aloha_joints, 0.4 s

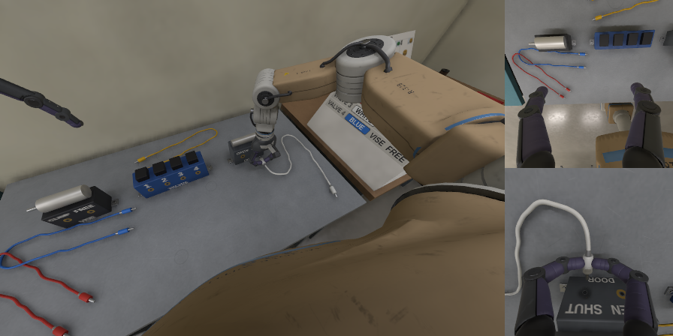R joints 91 24 -112 79 -69 5 55, 432 -248 33, -3 0 -100, 0 100 0, 8, tips 0 -13 129, 0 11 130. L joints 142 3 -146 67 -69 66 -130, 453 228 367, 0 0 -100, 0 -100 0, 126, tips 0 75 146, 0 -74 147. Torso joints 568. Base. Head -26 54. Camera 85 -32 567, 52 -26 -81, -44 -90 0
[2.486, 0.049, -2.543, 1.175, -1.201, 1.150, -2.271, 1.00, 0.000, 0.075, 0.146, 0.000, -0.074, 0.147, 1.584, 0.426, -1.956, 1.380, -1.206, 0.094, 0.962, 0.06, 0.000, -0.013, 0.129, 0.000, 0.011, 0.130, 0.568, 0.000, 0.000, 0.000, -0.452, 0.944]

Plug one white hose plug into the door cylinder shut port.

[2.486, 0.049, -2.543, 1.175, -1.201, 1.150, -2.271, 1.00, 0.000, 0.075, 0.146, 0.000, -0.074, 0.147, 1.588, 0.396, -1.963, 1.278, -1.199, 0.124, 0.914, 0.00, 0.000, 0.002, 0.119, 0.000, -0.014, 0.112, 0.568, 0.000, 0.000, 0.000, -0.450, 0.943]
